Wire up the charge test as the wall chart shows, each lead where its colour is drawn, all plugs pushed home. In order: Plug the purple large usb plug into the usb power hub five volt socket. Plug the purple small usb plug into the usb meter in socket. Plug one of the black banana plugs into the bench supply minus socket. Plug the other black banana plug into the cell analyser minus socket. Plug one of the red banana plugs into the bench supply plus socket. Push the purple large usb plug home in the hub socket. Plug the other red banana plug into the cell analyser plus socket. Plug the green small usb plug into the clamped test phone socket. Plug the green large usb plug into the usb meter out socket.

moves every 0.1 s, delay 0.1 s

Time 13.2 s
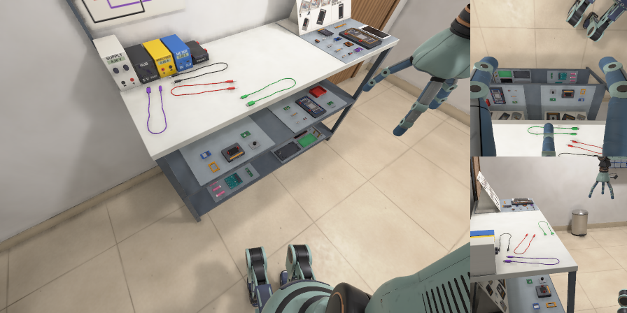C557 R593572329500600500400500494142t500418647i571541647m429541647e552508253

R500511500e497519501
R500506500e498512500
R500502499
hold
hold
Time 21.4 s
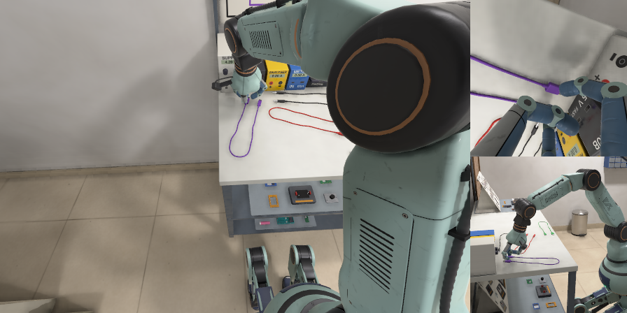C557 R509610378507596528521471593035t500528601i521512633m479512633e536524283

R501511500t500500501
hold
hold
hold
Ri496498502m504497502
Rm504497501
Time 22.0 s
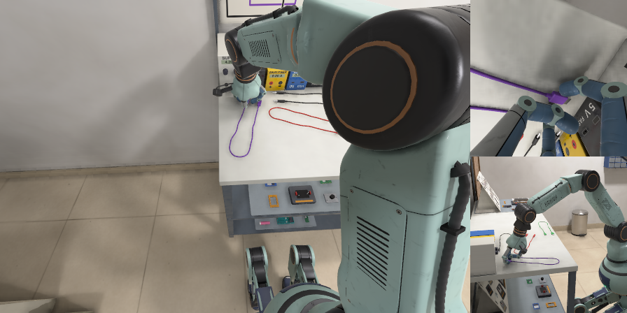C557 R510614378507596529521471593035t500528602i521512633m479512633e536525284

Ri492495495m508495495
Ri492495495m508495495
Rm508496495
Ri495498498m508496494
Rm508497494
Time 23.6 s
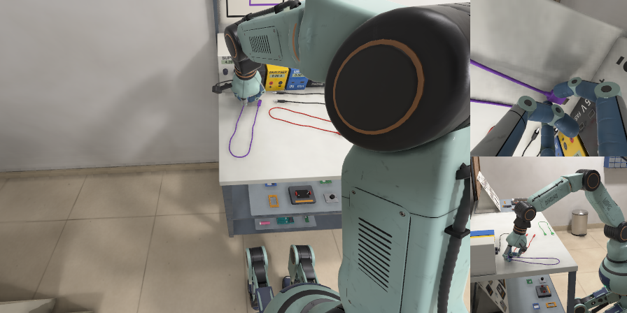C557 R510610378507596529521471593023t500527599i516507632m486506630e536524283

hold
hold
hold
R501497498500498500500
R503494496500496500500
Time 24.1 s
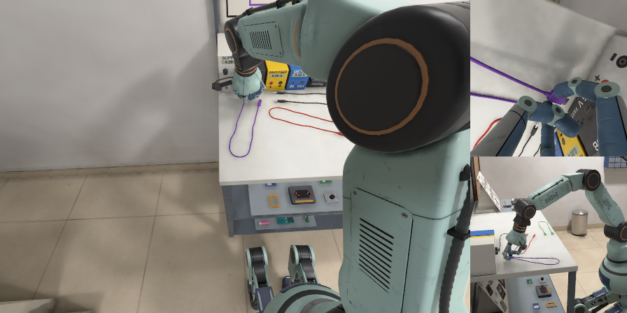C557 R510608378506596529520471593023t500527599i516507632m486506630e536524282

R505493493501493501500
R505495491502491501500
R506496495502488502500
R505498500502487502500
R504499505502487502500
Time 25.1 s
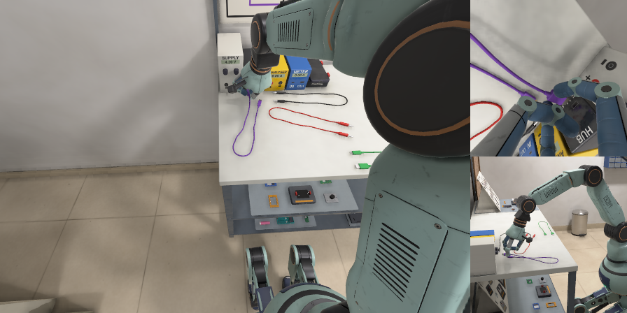C557 R512606381488593535488464592023t500527599i516507632m486506629e541521280

R499501506501500501500
hold
hold
R501500503t500501503
R502501506t500501500
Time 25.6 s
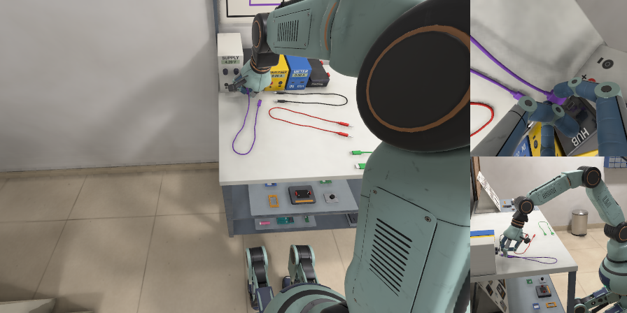C557 R512606383488593536489463592023t500527600i516507632m486506629e541522281

R503502508
R503501507t500500499
R502501505
R501501504t500500501
R500501503
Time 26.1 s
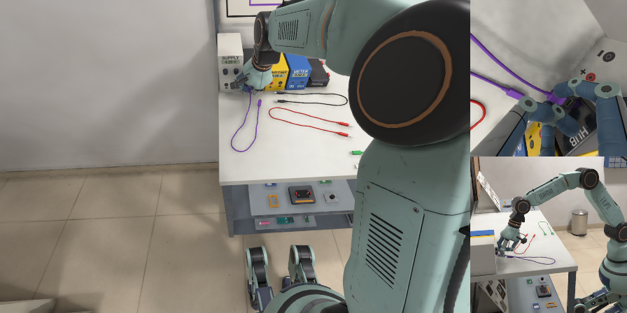C557 R513607387488593536489463592024t500528600i516507632m486506629e541524284

R500501502
R501501502
R501500503
hold
hold
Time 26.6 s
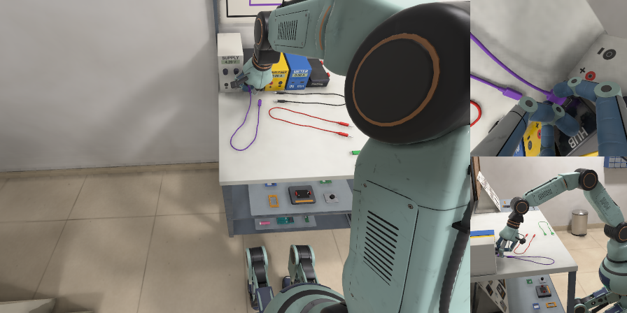C557 R514607388488593536489463592024t500528600i517506632m487505629e541524284

R500500501
hold
hold
R500498501
R499497501
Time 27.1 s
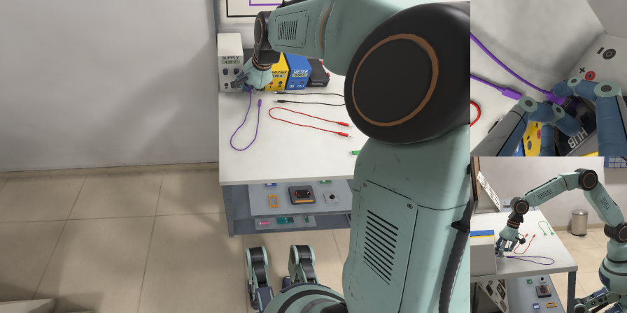C557 R514607388488593536489463592024t500528600i517506632m487505629e541524285

R499496501
R499497502
hold
R500500501
hold
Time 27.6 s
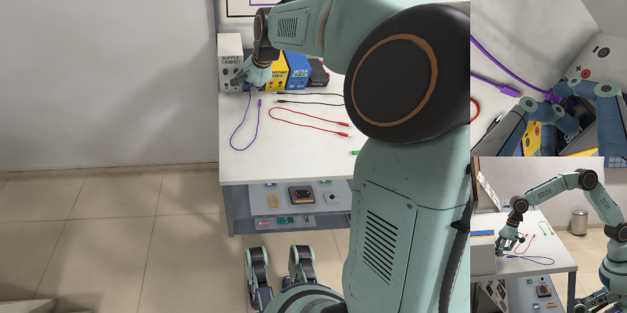C557 R513606388488593536489463592023t500528600i517506632m487505628e541525285

hold
Rt500500499i507504497m492504499
Ri511509505m488509508
Rt500500501i512511506m488510507
Ri499502504m499503504
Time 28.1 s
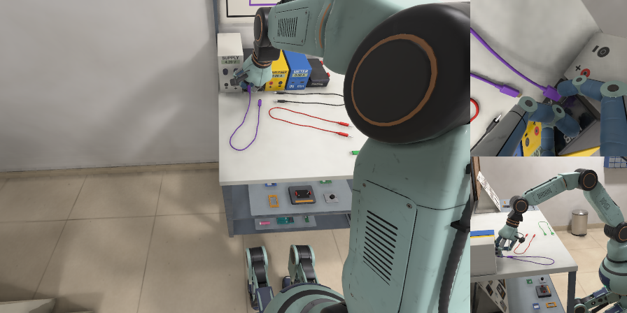C557 R513606389488593536489463592038t500528599i525512635m478512634e541525285

Rt500500502i492498503m504499503
Rt500500502i492498503m507497503
Ri492498502m505497502
Ri498499503m501499503
Ri503501504m497501504
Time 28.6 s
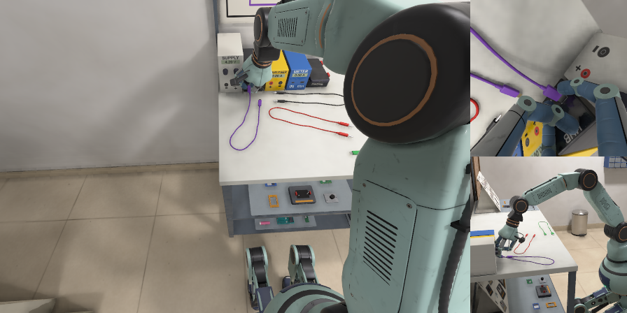C557 R513606389488592536489463592029t500528602i517511639m483510637e541525285

Ri505501504m497501504
Ri504501504m498501504
Ri503501503m499501503
R500500499i502501503m499501503
R500500497504501500500m498502504
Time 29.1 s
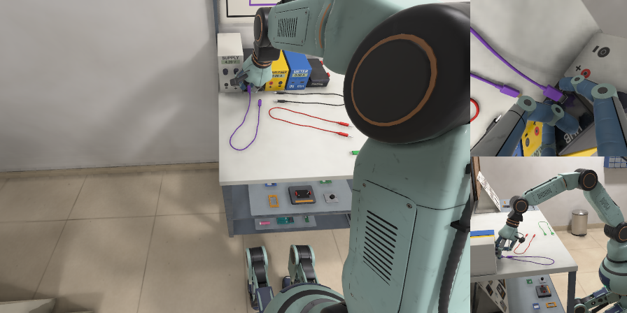C557 R513606388488593536489463592036t500528602i523513645m479511643e541525285

R499501495508503500500
R499501494511505500500
R499502493512506500500
R500502492512506499500
R500503491512506498500
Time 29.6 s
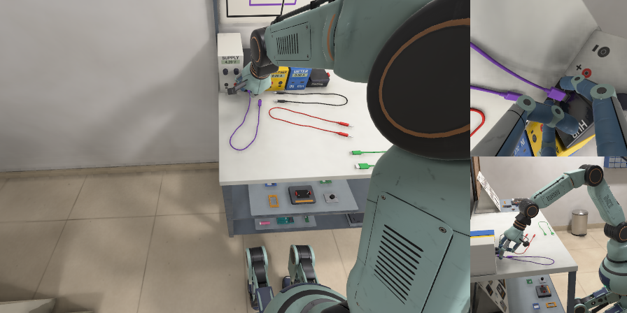C557 R513606386492584554496446584038t500528602i523513646m477513647e542518276

R499504492511506497500
R498504494508505497500
R498503497505503498500
R499501499502501499500
hold
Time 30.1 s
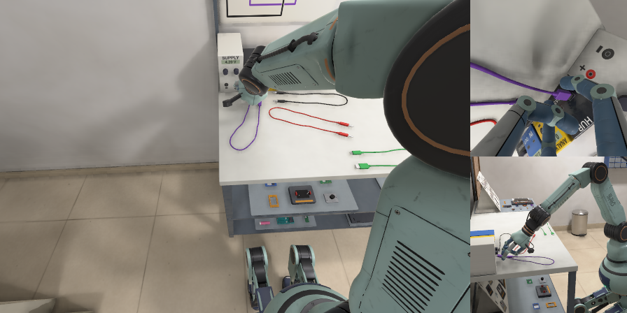C557 R513608383500576565499435576038t500528602i523513646m477513647e541517273

hold
Ri492495500m508495500
Ri493496501m507496501
Ri493496501m508495501
Ri491496500m508495499
hold
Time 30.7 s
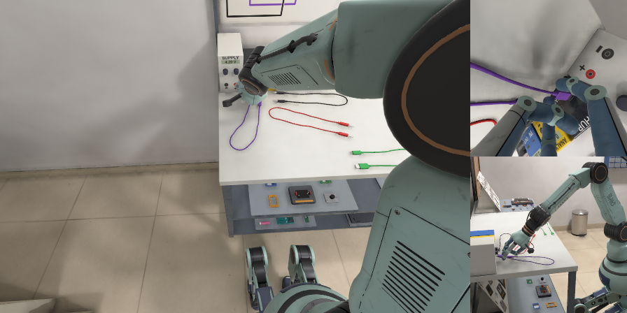C557 R513608383500576564499436576027t500528602i516509647m485509648e541517273

Ri495497499
hold
hold
hold
R500499502t500500499
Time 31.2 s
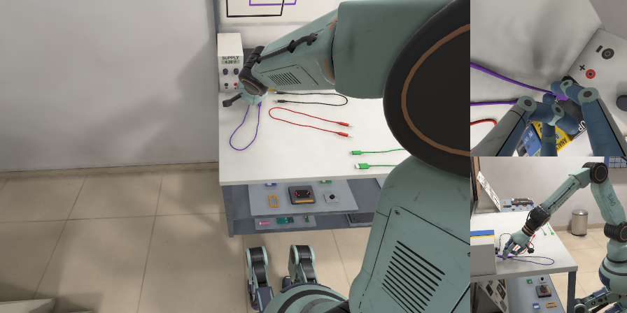C557 R513608383500576564499436576019t500528602i511506647m490506646e541517273

R500498503t500500498
R500498504t500500499
R499499504i499502500m500502501
R499500504t500500501i499504501m501505502
Ri499507502m501508502
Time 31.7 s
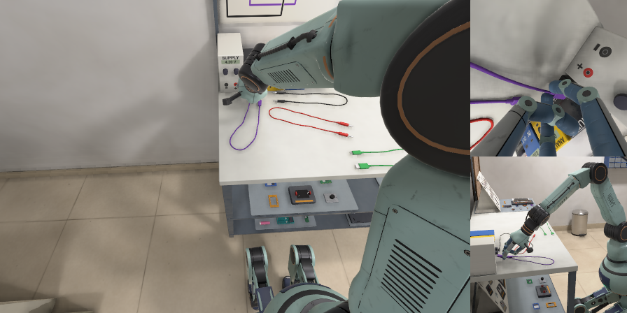C557 R513607385500577564499436577017t500528601i510503646m489503646e541517274

R500499502t500500501i500510502m502511502
Ri500512503m502514501
Rt500500498i501514502m502514500
hold
Ri486492491m515492491
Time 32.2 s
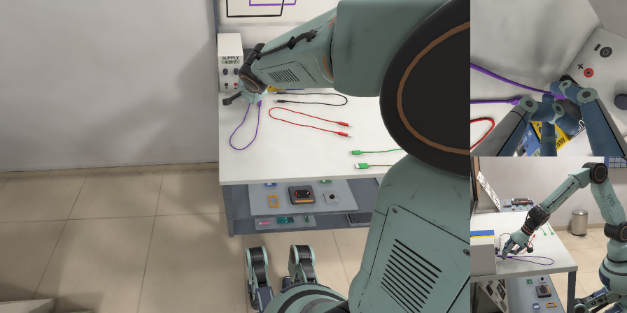C557 R513607384500577564500436577018t500528602i509506647m489506647e541517274

Ri485491491m515492491
Ri487492492m513493492
Rt500500501i489497494m510500495
Rm510502496
Rt500500502i488498493
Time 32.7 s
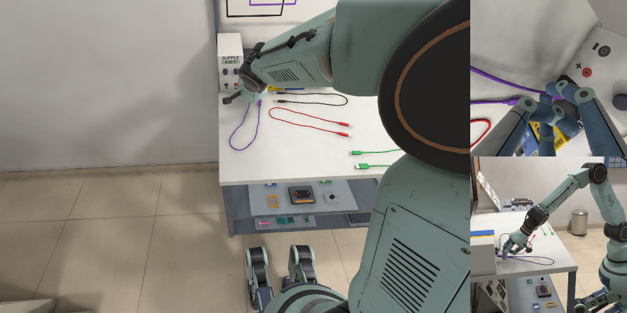C557 R513607385500576564499436576013t500528600i507500644m491500644e541517274

hold
hold
hold
hold
R500497501500499500500
R500495502500498500500
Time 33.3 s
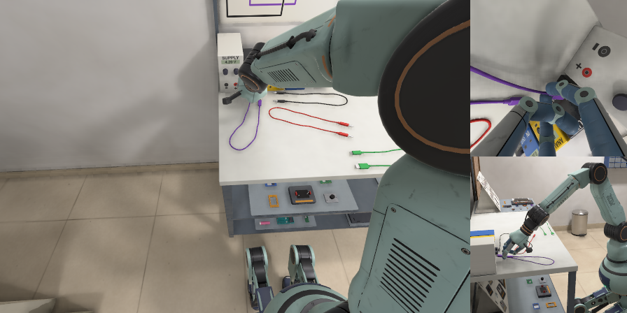C557 R513607385500577564499436577013t500528602i507500644m491500644e541517273

R501493503
R501493505500499500500
R500494507500499500500
R499497509
R499499510
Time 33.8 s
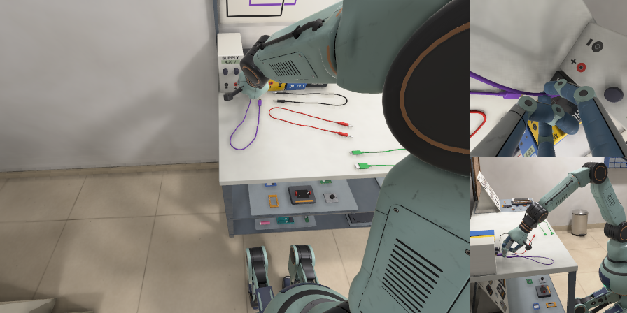C557 R513604387498577564497436577014t500528602i507496642m491496642e541517274

R499500511i489503495
R499500512t500500498i489505497m509508499
R499499511i490505497
Ri488505496m510509499
hold
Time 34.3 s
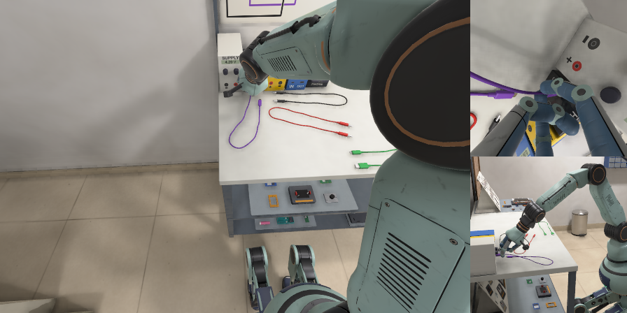C557 R513604390499577564497436577018t500528600i507491640m492491640e540519276

hold
R500501497
R501503488
R501502489
Rt500500502i487498492m510502496
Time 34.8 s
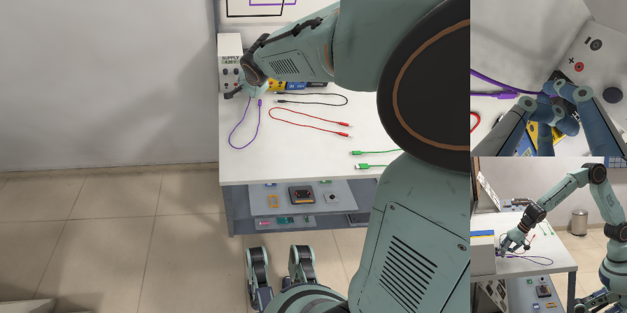C557 R513605386498577564497436577012t500528600i507499644m493500643e541517273

Ri486494490m511497494
Rt500500499i486493490
Ri506504501m493504501
Ri506506500m493504499
Ri505508500m493505500
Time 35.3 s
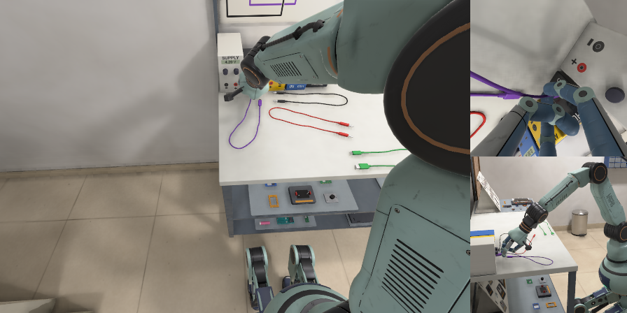C557 R513604386498577564497436577012t500528600i506498642m492502644e541517273

Ri506507500m491505500
Rt500500501i507504502m495503501
Rt500500502i505502503m498501502
Ri505502504m501500502
Ri502502503
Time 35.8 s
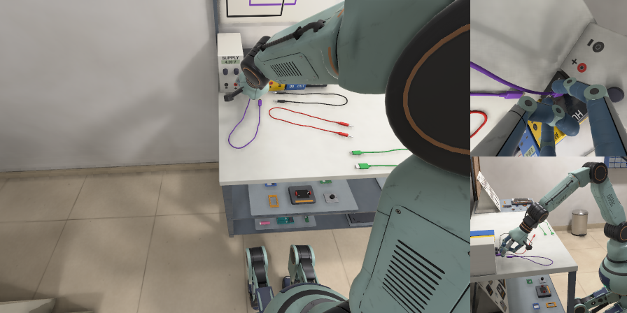C557 R513604386498577564497436577028t500528601i517507645m482508645e541517273

Rt500500501i499501501m502500501
Rm502501501
hold
Ri499500500
hold
R500499499
R500494498
R501488497499500500500
R501480493496500500500
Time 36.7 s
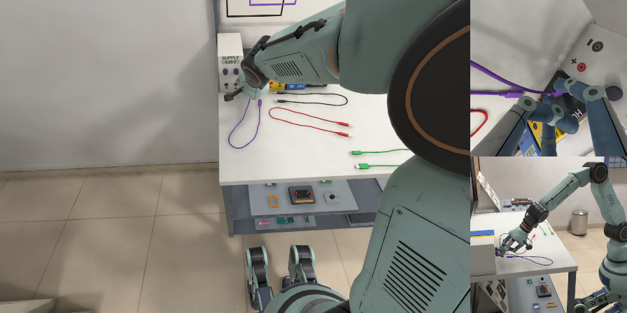C557 R513603385498577564497436577026t500528602i516508646m485509647e542516271

R500476490492500500500
R499479490491500500500
R499487492492500499500
R500494496495500499500
hold
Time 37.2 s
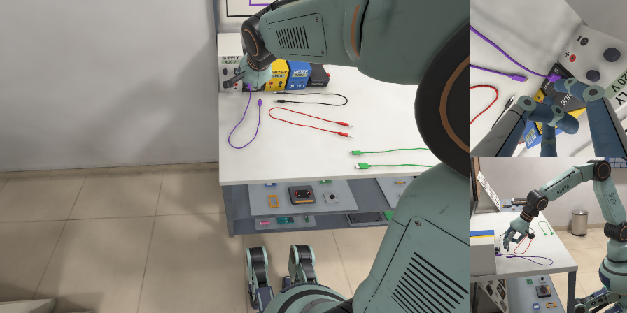C557 R513593380499584554497446584026t500528602i516508646m485509647e543514269

R500500500499500500500
hold
hold
R502500499499501500500t500489514i490495488m510494488
R503499498497503500500t500463527i500501487m500500487
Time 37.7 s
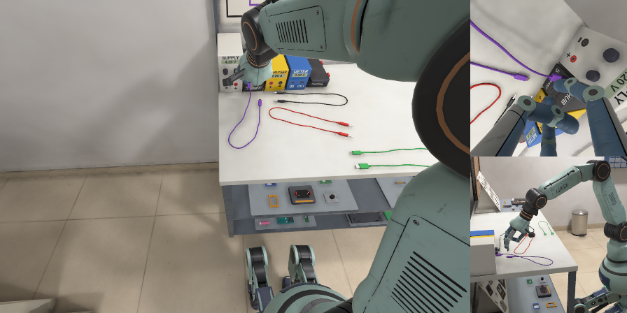C557 R513593380499585553497447585025t500528603i515508646m485509646e543514269

R504498497495505500500t500455526i508505491m492505491
R506499495492507501500t500465515i510506495m490506495
R509505494490510501500t500481507
R510512494490511501500t500492503
R509518495490510501500t500497501
